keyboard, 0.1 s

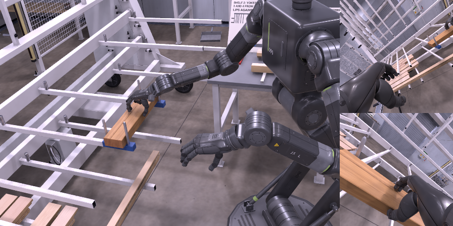R -255 946 1499, -27 96 10, -90 -29 34, 60, tips 15 8 124, 24 83 125, 6 83 125, -10 40 66, -21 39 60. L 12 726 841, -33 94 8, 90 34 -26, 60, tips 15 -9 124, 21 -84 125, 4 -84 125, -12 -85 122, -27 -87 109. Base. Camera 1076, -6 54 84, 99 10 0

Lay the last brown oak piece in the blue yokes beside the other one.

R> d2 s1 z11 thumb 0 -3 0 index 0 2 0 middle 0 2 0
